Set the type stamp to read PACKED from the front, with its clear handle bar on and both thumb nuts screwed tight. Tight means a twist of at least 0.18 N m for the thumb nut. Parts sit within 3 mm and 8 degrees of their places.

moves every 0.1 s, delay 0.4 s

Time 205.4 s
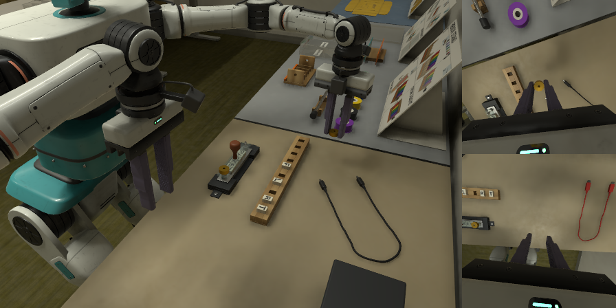C535 R470609372501600500451501413039e420560320 L570630459500600500583500444026e520568521

L500500499
hold
hold
hold
L497500499500499500500
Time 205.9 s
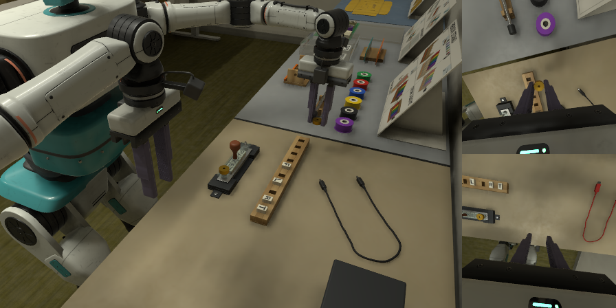C535 R469609379501600500458500409039e422560323 L562630475500600500587500450026e510568528

L494500499500498500500
L490500499500497500500
L485500498500496500500
L479500497500495501500
L474500497500495501500
L471501496500496500500
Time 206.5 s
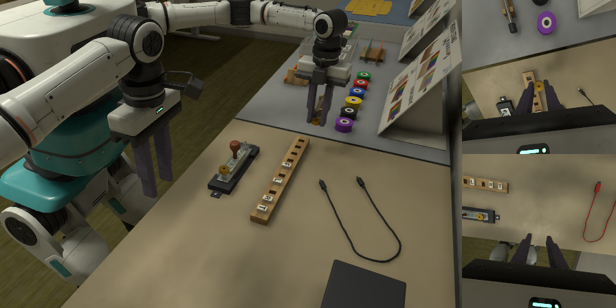C535 R469609379501600500458501409039e422560323 L560630474500600500588500452026e510568529

L469501496500495500500
L469501496500495501500
L469501496500495501500
L469501496500495501500e497498507
L469500496500495501500
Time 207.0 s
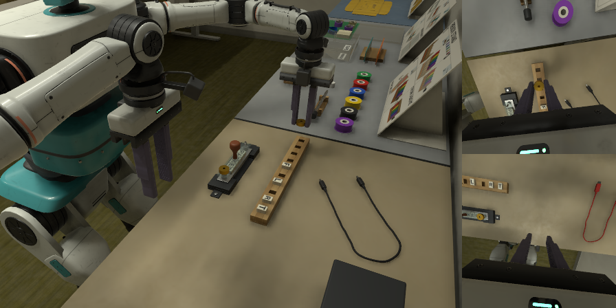C535 R469609379501600500458501409039e422560323 L548630472501600500591499459026e508569535

L469500496500495501500
L469501496500496501500
L469501496500496501500
L469501497500496501500
L473505497500497501500
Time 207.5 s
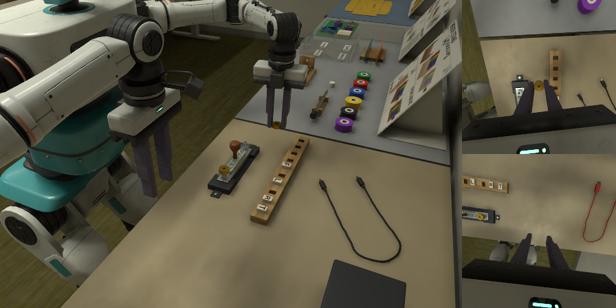C535 R469609380501600500458501409039e422559323 L531631470501600500595499469026e506569540

L478509496
L487514497
L496516499500500500500
L500512500e500501500
L500507500
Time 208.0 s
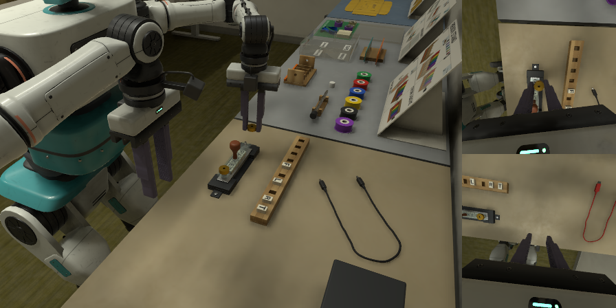C535 R469609379501600500458501409039e422559323 L515632468501600500597499476026e505570542

hold
hold
hold
hold
L501501500
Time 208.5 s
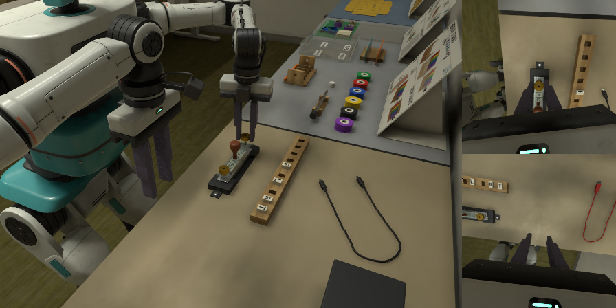C535 R469609379501600500458501409039e422560323 L511639467500600500597500476026e505572541

L501502500
L501502500
L500502500
hold
L500501500
L500501499
hold
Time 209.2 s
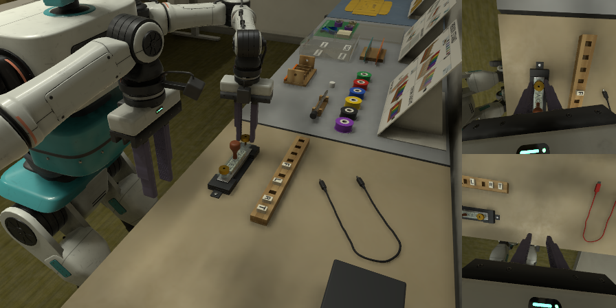C535 R469609379501600500458501409039e422560323 L512639467500600500597500476026e505573541

L500501500
L500501500
L500502500
L500502500
hold
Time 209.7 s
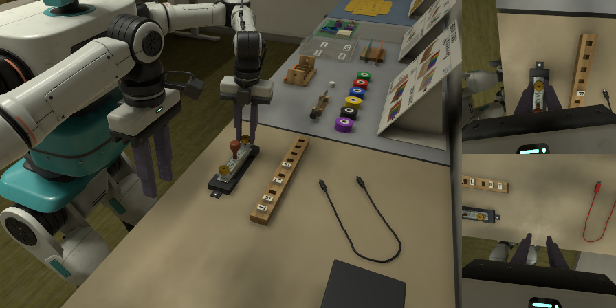C535 R469609379501600500458501409039e422560323 L512640467500600500597500476026e505573541

L500501500
hold
L500501500
L501501500
hold
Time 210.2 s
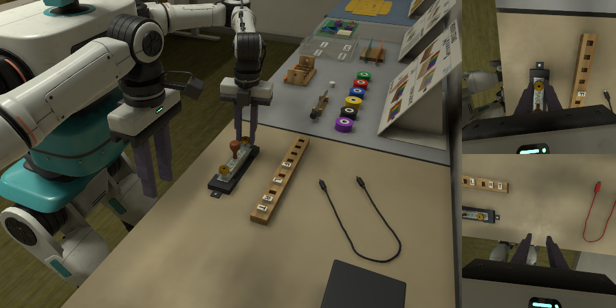C535 R469609379501600500458501409039e422560323 L512641467500600500597500476026e505573541

L500501500
hold
L500500500
hold
hold
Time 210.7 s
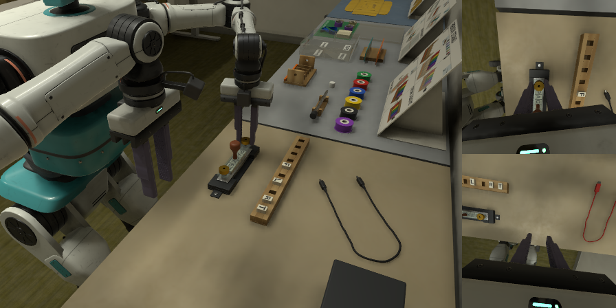C535 R469609379501600500458501409039e422560323 L512641467500600500597500476026e505574541

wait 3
L500500499500500500490
L500500499500511500500
L501501499500529500500
L500502499500541500500
L500502499500545500500
L500502499500545500500
L500501499500545500500
L500501499500545500500
L500502499500544500500
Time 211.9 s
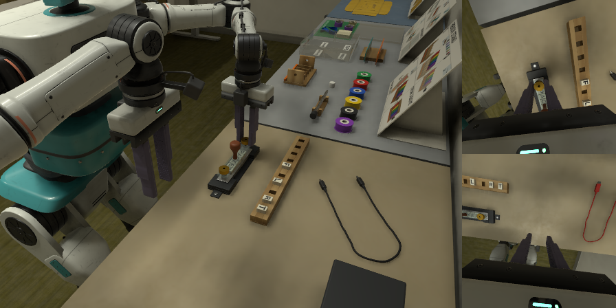C535 R469609380501600500458501409039e422560323 L512641467500600500586500449026e505574541

L500502499500544500500
L500501499500545500500
L500501499500545500500
L500501499500545500500
L500502499500545500500
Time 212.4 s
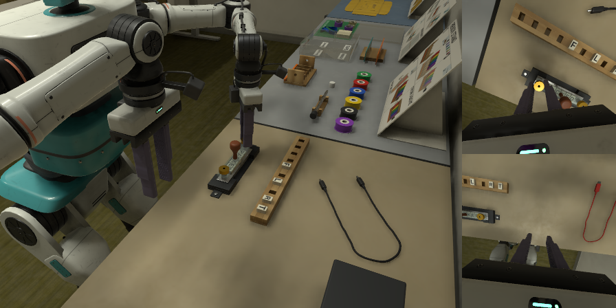C535 R469609380501600500458501409039e422560323 L513641466500600500510500401026e505574541

L500501499500544500500
L500501499500533500500
L500501499500515500500
hold
hold
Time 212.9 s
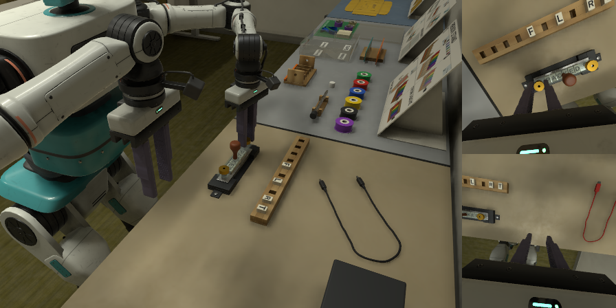C535 R469609380501600500458501409039e422560323 L513641466500600500438500421026e506575541

L500500500500500500500
hold
hold
hold
L500500500500500500515
L500500500500500500509
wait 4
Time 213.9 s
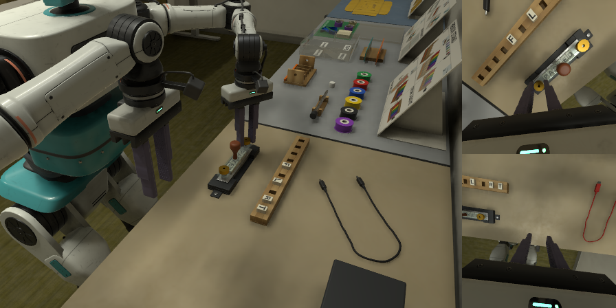C535 R469609379501600500458501409039e422560323 L513641466500600500413500451026e505575541

hold
L500502500
L499503500500499500500
hold
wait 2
L500500500500500500497
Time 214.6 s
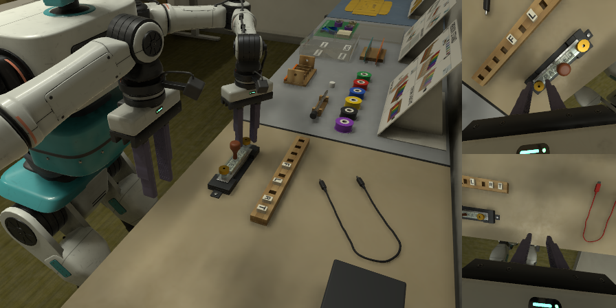C535 R469609379501600500458501409039e422560323 L513642466500600500413500450035e505575541

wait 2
L500500500500500500497
hold
L500500500500500500497
hold
L500500500500500500497
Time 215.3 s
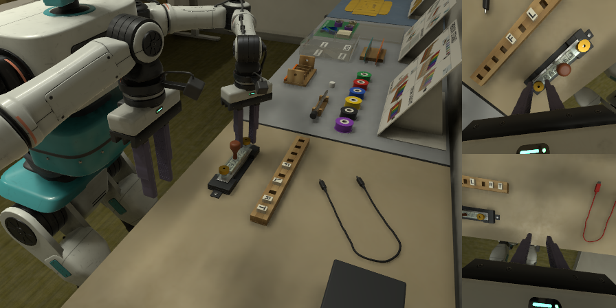C535 R469609379501600500458501409039e422560323 L512642466500600500414500450032e505575541

hold
hold
L500500500500500500497
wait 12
L500500500500500500515
hold
hold
hold
hold
hold
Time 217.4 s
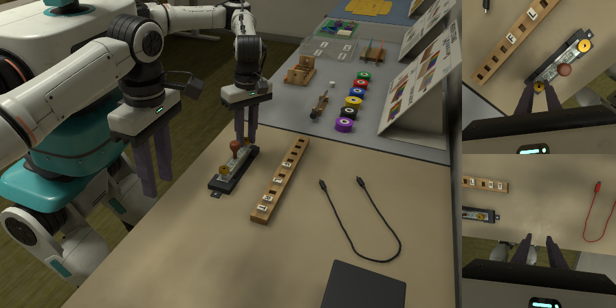C535 R469609379501600500458501409039e422560323 L512642466500600500414500450027e505575541

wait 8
L500500500500494500500
L500500500500482500500
L500500500500473500500
L500500500500470500500
L500500500500470500500
L500500500500470500500
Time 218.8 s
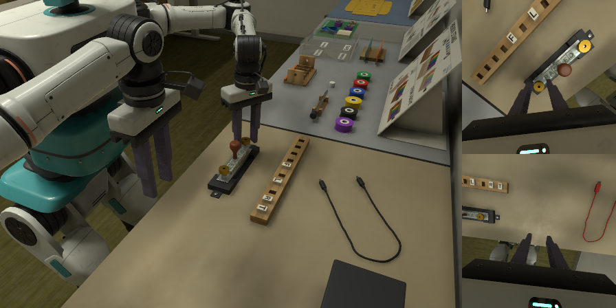C535 R469609379501600500458501409039e422560323 L512642466500600500414500449042e505575541

L500500500500469500500
L500500500500469500500
L500500500500470500500
L500500500500470500500
L500500500500470500500
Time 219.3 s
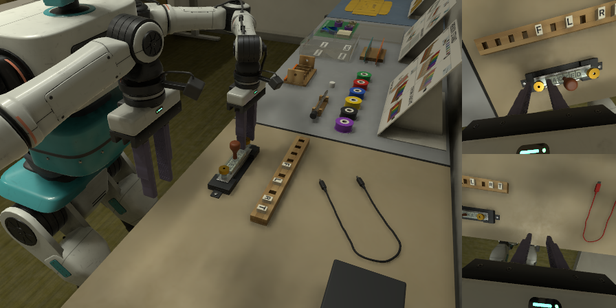C535 R469609379501600500458501409039e422560323 L512642466500600500456500410042e505576541

L500500500500470500500
L500500500500470500500
L500500500500470500500
L500500500501470500500
L500500500501470500500
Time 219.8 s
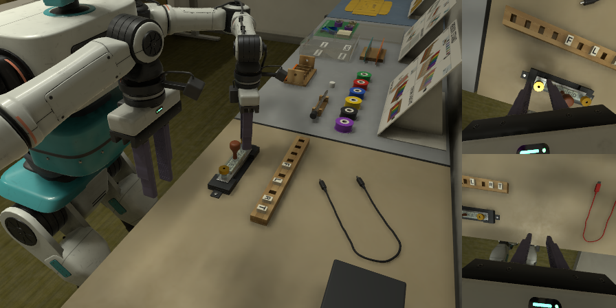C535 R469609379501600500458501409039e422560323 L512642466500600500513500401042e505578541

L500500499500470500500
L500500500500469500500
L500500500500469500500
L500500500500470500500
L500500500500470500500
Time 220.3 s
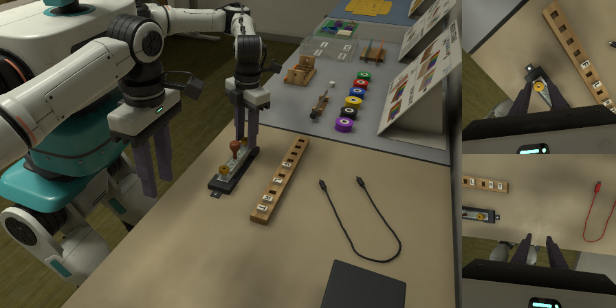C535 R469609379501600500458501409039e422560323 L512642467500600500565500424042e505579541

L500500500500470500500
L500500500500470500500
L500500500500470500500
L500500500500470500500
L500500500500470500500
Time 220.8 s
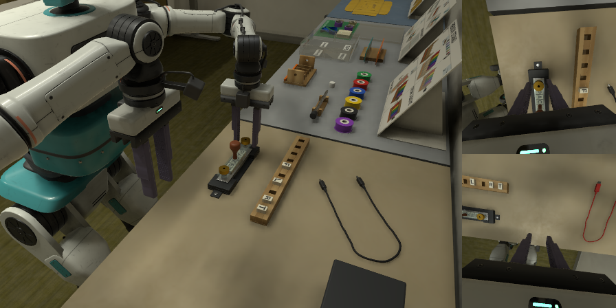C535 R469609379501600500458501409039e422560323 L512642466500600500596500473042e505580541

L499500500500470500500
L499500500500475500500
L500500500500487500500
hold
hold
